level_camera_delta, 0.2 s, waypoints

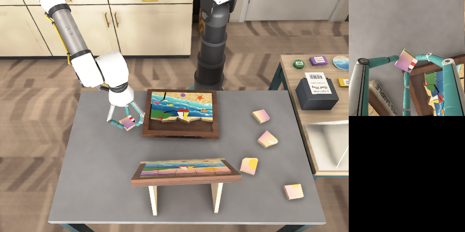R -185 850 554, 0 100 0, 76 0 66, 50, tips 0 -30 199, 29 16 199, -26 15 199. Base. Camera 1734, -1 83 56, 100 2 0

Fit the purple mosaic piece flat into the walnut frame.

R523499501500520500486t500503500i492497498m507497499 B500500500
